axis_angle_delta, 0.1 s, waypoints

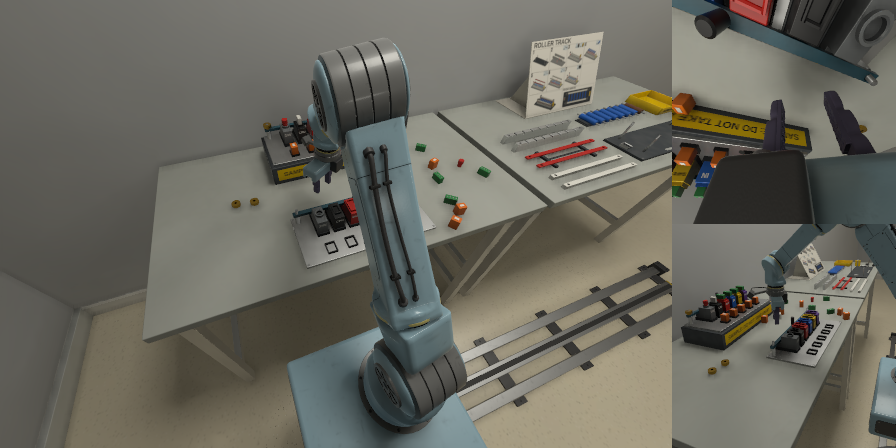R 576 -24 110, 5 3 -100, -54 84 0, 40. Base. Head -20 50. Camera 12 158 616, 60 -23 -77, -35 -94 0

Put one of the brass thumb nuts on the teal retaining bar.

position: 1.4 3.0 -0.8; rotation: 0.07 -0.04 1.00 11.8; gripper: 4.0
